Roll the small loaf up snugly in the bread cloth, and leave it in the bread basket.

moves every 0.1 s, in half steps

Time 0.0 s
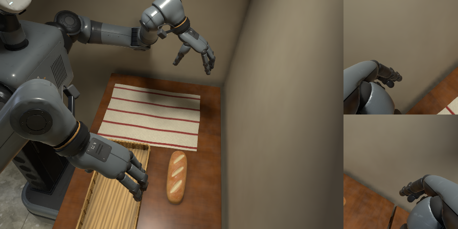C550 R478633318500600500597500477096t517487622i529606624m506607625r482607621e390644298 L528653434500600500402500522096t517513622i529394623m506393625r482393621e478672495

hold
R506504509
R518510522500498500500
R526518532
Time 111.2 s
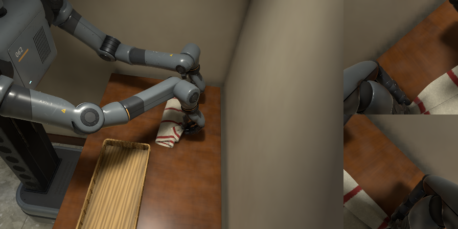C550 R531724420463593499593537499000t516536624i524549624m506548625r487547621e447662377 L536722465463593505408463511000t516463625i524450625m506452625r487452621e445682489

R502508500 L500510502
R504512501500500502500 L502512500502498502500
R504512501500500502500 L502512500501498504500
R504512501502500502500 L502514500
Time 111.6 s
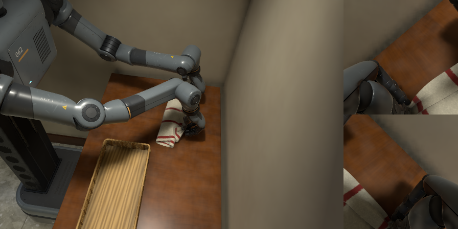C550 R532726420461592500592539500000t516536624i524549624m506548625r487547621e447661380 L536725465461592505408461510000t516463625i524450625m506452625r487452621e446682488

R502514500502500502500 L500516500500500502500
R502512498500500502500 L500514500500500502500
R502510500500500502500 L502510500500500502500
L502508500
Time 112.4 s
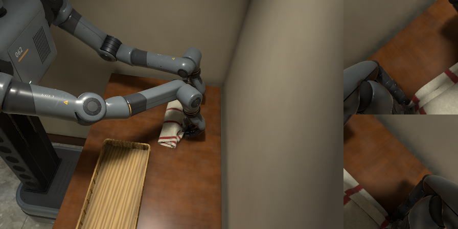C550 R532729420459591500591541500000t516536624i524549624m506548625r487547621e447659384 L536728465460591505409460510000t516463625i524450625m506452625r487452621e447681488

R506500499500500498500t503522492i499490496m500496497r500502500 L506502499500500498500t503476491i499512495m500504497r500499500
R511502498499500496500t502510496i500500499m500504499r499508500 L511502498501500496500t501489495i500501499m500496499r499492500
R513502498499500494500t501497499i501512501m500512500r499513501 L513500498499500494500t500503498i501492499m500487500r499487500
R515500499500500492500t501492499i501516500m500513500r499515500 L513500498500500492500t500509499i501487499m500487500r499485500
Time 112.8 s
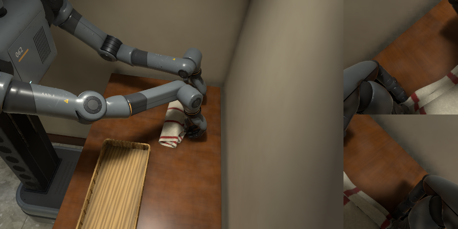C550 R534729420463593500593537500002t517536623i524554625m506555624r487557622e447659385 L538728465463593505408463510002t517462623i524446624m506443624r487443621e447681487

R515498499500500490500t501490501i501515500m500513501r499511500 L513500498500500490500t500512500i501486499m500487500r499489500
R513498498500500490500t500494500i501509499 L513498497500500490500t500508500i501491500m500494500
R511498496500500488500t500498500i500503500 L513498497498500489500t500503500
R511498498500500488500 L513498498498500487500
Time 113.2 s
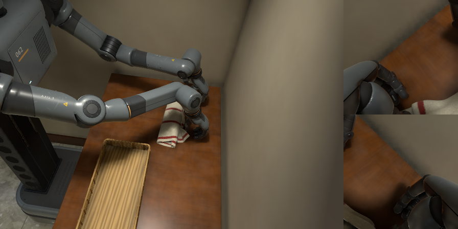C550 R537729420470596500596530500021t517529623i525566625m506565625r486565621e447660383 L541728464470595504405470511021t516472623i525434624m506435624r486435621e446681488

R513492497499502485500 L512492500499500485500i500501501
R513482498499500484500i500499500 L513482498497500485500
R509472498499500484500 L511472498497500485500
R507464497501500484500e498508459 L509466498499500484500
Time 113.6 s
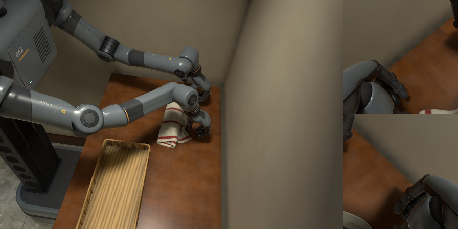C550 R540724419482598500598518499021t517528623i525565625m506565625r486565621e446664377 L544723464481598503402481511021t516472623i525435625m506435624r486435621e444683489

R503464496501500486500 L502464498499498485500
R498464498500500490500 L498462500498498487500
R494466499500500492500 L497462504500498488500
R494464499500502490500 L498462502500498488500
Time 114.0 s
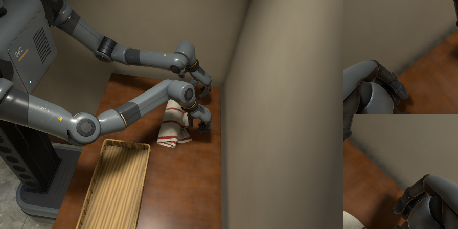C550 R540717419490600500600510499021t517528623i525565625m506565625r486565621e445665369 L545715464491600502401491510021t516472623i525435625m506435624r486435621e441685491

R490464498500502490500 L496460501500496490500
R486464497499502494500 L494458501502494490500
R484462499501500496500 L494456499504494491500
R484462499501502496500 L492458498504496493500
